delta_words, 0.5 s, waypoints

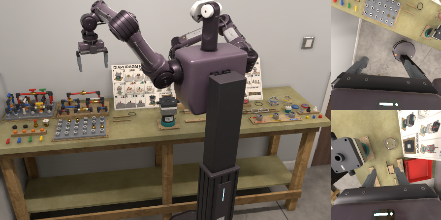R 69 861 1863, 0 100 0, 0 0 100, 54. L -335 567 1440, 0 100 0, 91 0 41, 110. Base. Camera 1064, 0 49 87, 100 0 0

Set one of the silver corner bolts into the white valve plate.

R right 30 down 81 away 77 cw 6 close 30 L near 1 B500500500
